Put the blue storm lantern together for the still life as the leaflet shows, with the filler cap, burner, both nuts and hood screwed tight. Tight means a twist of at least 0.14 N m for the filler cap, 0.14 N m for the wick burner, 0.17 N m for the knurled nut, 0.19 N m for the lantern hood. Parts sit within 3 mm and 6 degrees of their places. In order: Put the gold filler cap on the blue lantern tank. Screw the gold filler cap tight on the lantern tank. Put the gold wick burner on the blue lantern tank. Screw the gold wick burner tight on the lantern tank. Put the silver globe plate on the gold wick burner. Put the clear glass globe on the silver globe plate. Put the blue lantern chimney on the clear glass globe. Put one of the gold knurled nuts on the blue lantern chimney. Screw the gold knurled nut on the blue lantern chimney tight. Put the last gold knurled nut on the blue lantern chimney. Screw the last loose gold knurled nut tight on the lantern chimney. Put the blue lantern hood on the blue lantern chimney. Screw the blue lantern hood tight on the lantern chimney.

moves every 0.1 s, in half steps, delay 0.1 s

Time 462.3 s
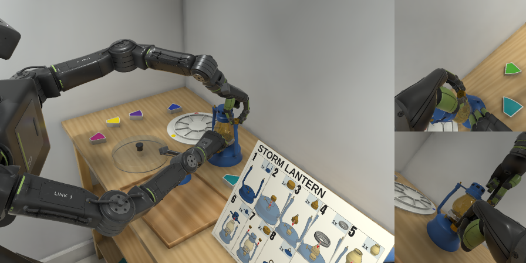C531 R508695549539572558540430559000t521544581i517548625m506544574r490540566l478538560e441670443 L524667547500600500408500460014t517467623i523440625m505437625r490457556l478458551e434621575

L499500502500508500500t491476489
Ri502487495 L499500502500506500500
L499500502499506502500
L500500500500500500500
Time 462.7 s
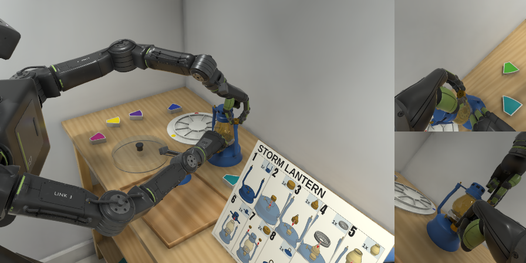C531 R508695549539572558540430559000t521544581i517548625m506544574r490540566l478538560e441670443 L524667546501600500407501464014t516467623i523440625m505436625r490457556l478458551e434621576

Ri502489495
Ri502488495
Ri502488495
hold
Lt494479492i499509496m501513494
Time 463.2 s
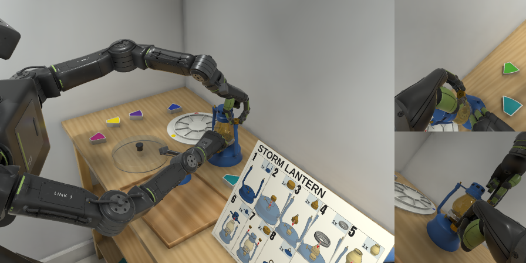C531 R508695549539572558540430559000t521544581i517548625m506544574r490540566l478538560e441670443 L524667546501600500407501463014t516467623i523441625m505436625r490457556l478458551e434621576

Lt496491497i500504499m501506498
Lt500501500i500499500m500499500
Lt500503500i499497500m499497500
Lt499504500i500496500m499495500
Lt498509500i500490500m500492500r500502503l500500502
Lt499508501i500488501m501493500r500503504l500501503
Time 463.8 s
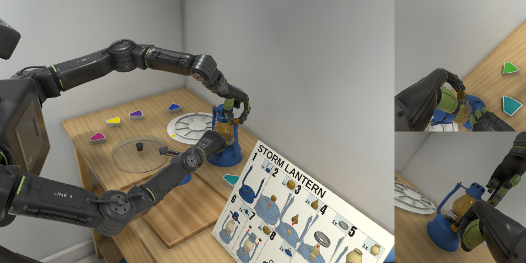C531 R508695549539572558540430559000t521544581i517548625m506544574r490540566l478538560e441670443 L524667546501600500407501463020t516471623i524438625m505433625r490457556l478458551e434621576

Li500492501m501498500r500502506l501502506
L501498498i500498500
L501486498i500501500l500500503
L501470498r500500502l500500502
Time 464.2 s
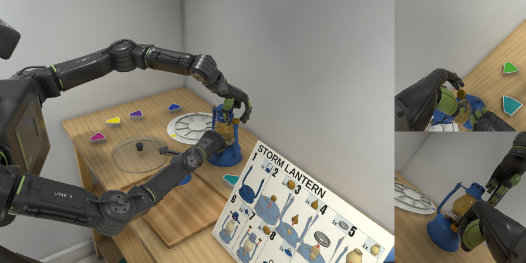C531 R508695549539572558540430559000t521544581i517548625m506544574r490540566l478538560e441670443 L524667547501600500407501463036t515478624i524427626m506428625r490460562l479460556e434621576

L501460498r500500502l500500502
L500458497r500500502
L500458497r500500502
L501460498
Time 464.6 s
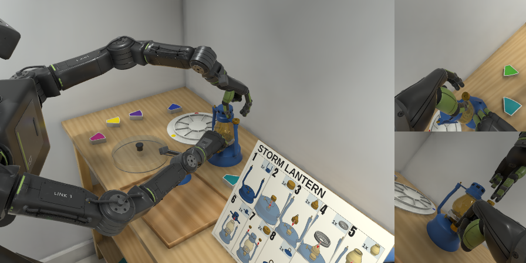C531 R508695549539572558540430559000t521544581i517548625m506544574r490540566l478538560e441670443 L524659546501600500407501463036t515479624i524428625m506428625r490460565l479460559e434618575

Ri503487494 L503466500l500501501
L502476501
L502484501
Ri503486494
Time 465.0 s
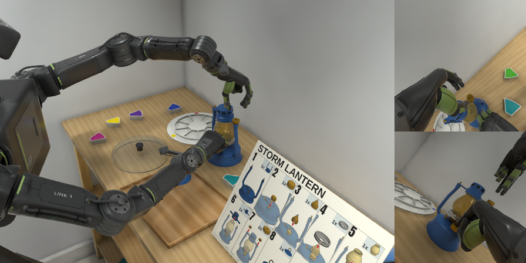C531 R508695549539572558540430559000t521544581i517548625m506544574r490540566l478538560e441670443 L524652546501600500407501463036t515479624i524428625m506428625r490460566l478461560e434615573

hold
hold
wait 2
L500502500
hold
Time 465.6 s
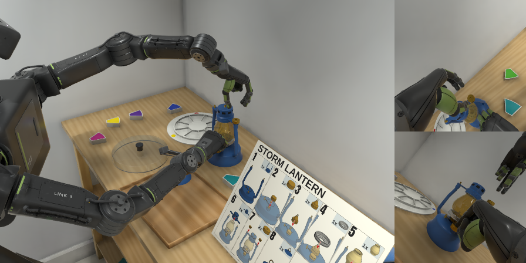C531 R508695549539572558540430559000t521544581i517548625m506544574r490540566l478538560e441670443 L524651546501600500407501463036t515479624i524428625m506428625r490460566l478461560e434615573

L503500500
Ri503485494
L501500498
hold
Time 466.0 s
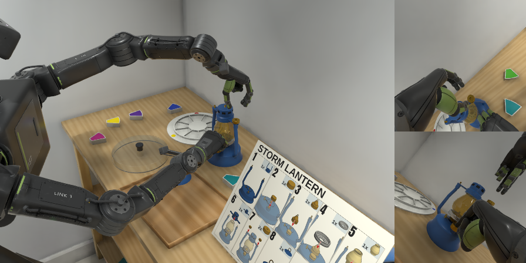C531 R508695549539572558540430559000t521544581i517548624m506544574r490540566l478538560e441670443 L524651546501600500407501463036t515479624i524428625m506428625r490460566l478461560e434615573

R501518486i503487495
R497502478i503487494
R494484472i503487495
R489468469e504502465
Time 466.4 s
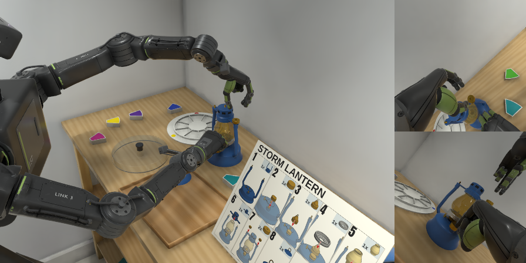C531 R508694546539573556542432560000t521544581i519539621m506544574r490540566l478538560e442670439 L525652547500600500407500463036t515479624i524428625m506428625r490460566l478461560e434615573

R486448466500502500500i500497499e505498461
R489440459500504500500i498506503
R494430445500508500500i499507503
R499424433500510500500i499506502
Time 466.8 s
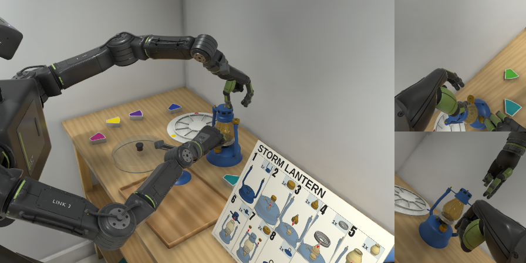C531 R507682537541573554544432559000t521543581i518544623m506544574r490540566l478538560e442669429 L524651547501600500407501463036t515479624i524428625m506428625r490460566l478461560e434615574

R504424422500512500500i500502501
R510424419500512500500i500502501
R508424421500512500500
R504424422500512500500
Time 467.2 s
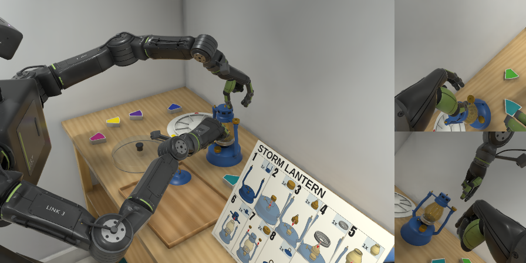C531 R508668522545573551549432555000t521544581i518548625m506544574r490540566l478538560e443665418 L524652546500600500407501463036t515479624i524428625m506428625r490460566l478461560e434615574

R504426430500512500500
R506428434500512500500
R508438441500510500500
R507446445500508500500
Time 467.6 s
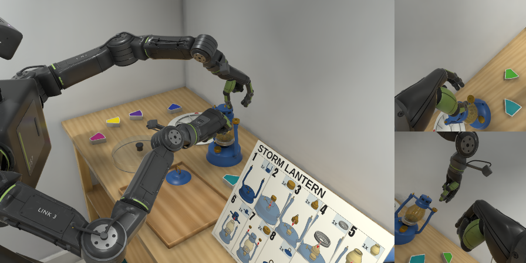C531 R510652507550573546553432550000t521544581i518547624m506544574r490540566l478538560e444657406 L524652546501600500407501463036t515479624i524428625m506428625r490460566l478461560e434615574

R505450451500508500500
R506454456500508500500
R503458464500506500500
R500464470500504500500
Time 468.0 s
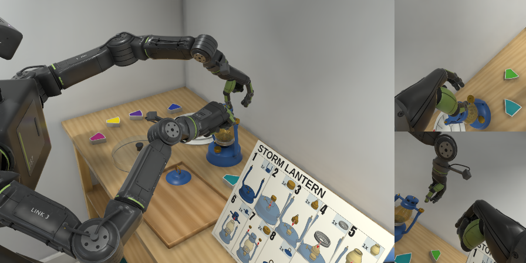C531 R512641496553573543557432547000t521544581i518547624m506544574r490540566l478538560e443649398 L524652546500600500407501463036t515479624i524428625m506428625r490460566l478461560e434615574

R501470476500504500500
R502478481500504500500
R500486487
hold
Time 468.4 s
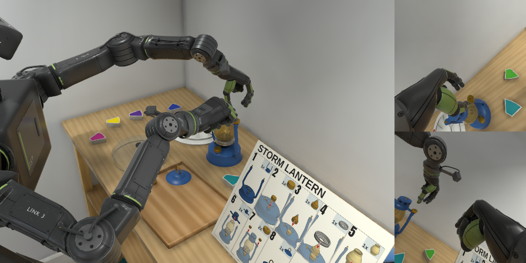C531 R512637492553573542558432545000t521544581i518547624m506544574r490540566l478538560e442647396 L524652546501600500407501463036t515479624i524428625m506428625r490460566l478461560e434615574

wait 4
R499500502
hold
hold
hold
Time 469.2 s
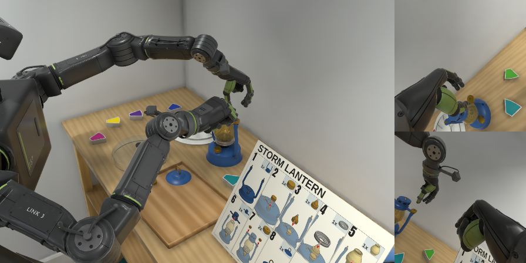C531 R513637491553573542558432545000t521544581i518547624m506544574r490540566l478538560e442647396 L524652546500600500407501463036t515479624i524428625m506428625r490460566l478461560e434615574

L478508493500498500500
L455522486500494500500e488500526
L438532479500492500500e481500534
L425538472500490500500e480506535
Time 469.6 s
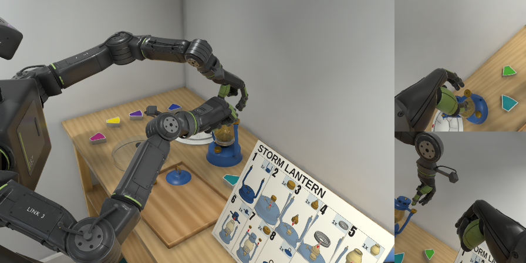C531 R513637492553573542558432545000t521544581i518547624m506544574r490540566l478538560e442647396 L517656544501600500408501460036t515479624i524428625m506428625r490460566l478461560e431615579

L413546468499490502500e483512532
L410552466499490502500e485512526
R497498500e500496497 L412556467499488502500
L412556467499488502500
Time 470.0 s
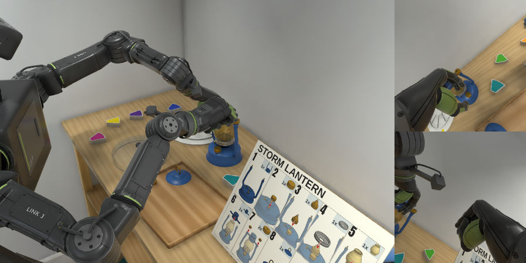C531 R512637492553573542558432545000t521544581i518547624m506544574r490540566l478538560e442647396 L500666538501600500411501454036t515479624i524428625m506428625r490460566l478461560e428616584

L412550470500488503500
L411548471500488503500
L416542475500488500500
L420538476500490500500
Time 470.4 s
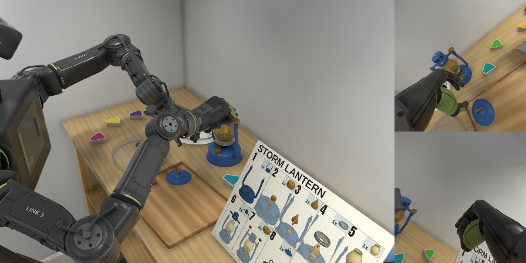C531 R512637492553573542558432545000t521544581i518547624m506544574r490540566l478538560e442646396 L481677531501600500416501446036t515479624i524428625m506428625r490460566l478461560e427620587

L427534476500492503500e509512492
L433530476500492503500e513510483
L440528476500492503500e516514479
L447526477499494502500e516516477
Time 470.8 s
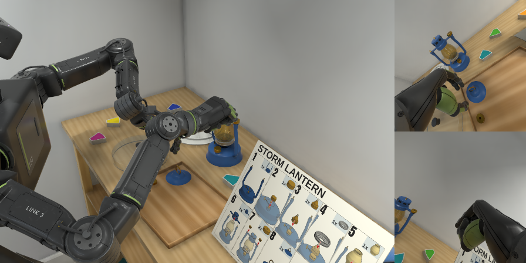C531 R512637492553573542558432545000t521544581i518547624m506544574r490540566l478538560e442646396 L466685527501600500420501440036t515479624i524428625m506428625r490460566l478461560e428623585

L456520481500494500500e513510483
L461516488e511500483
L469512491500496500500e508490486
L476508492e507490488
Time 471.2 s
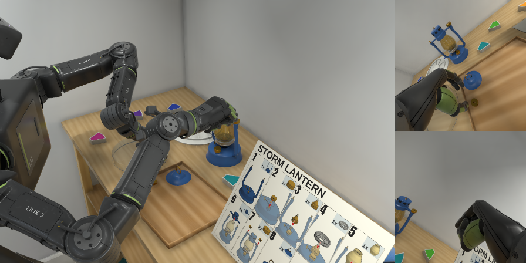C531 R512637492553573542558432545000t521544581i518547624m506544574r490540566l478538560e442646396 L457689523501600500422501437036t515479624i524428625m506428625r490460566l478461560e431625581

L485506496e503496492
hold
hold
hold
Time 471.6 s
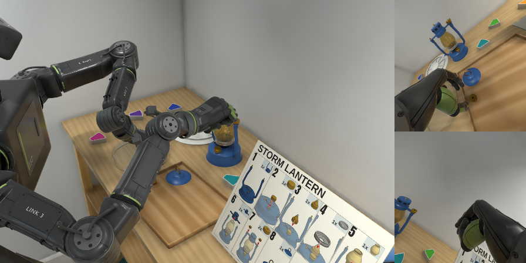C531 R512637492553573542558432545000t521544581i518547624m506544574r490540566l478538560e442646396 L455690522501600500423500437036t515479624i524428625m506428625r490460566l478461560e432624580

hold
hold
hold
L496496499
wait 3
L500514500t500501500i500499500m500498500
